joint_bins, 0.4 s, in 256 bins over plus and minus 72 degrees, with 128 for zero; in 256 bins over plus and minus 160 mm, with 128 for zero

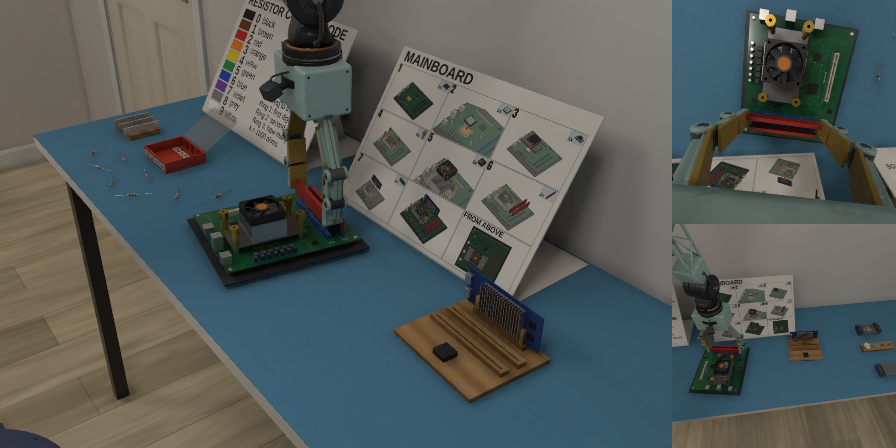R joints 23 50 114 1 17 167, 675 -278 69, 0 1 -100, 21 98 1, 131. Torso joints 232. Camera 75 -1125 632, 52 68 -51, 79 -61 0

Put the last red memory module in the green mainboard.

128 128 128 128 128 128 177 128
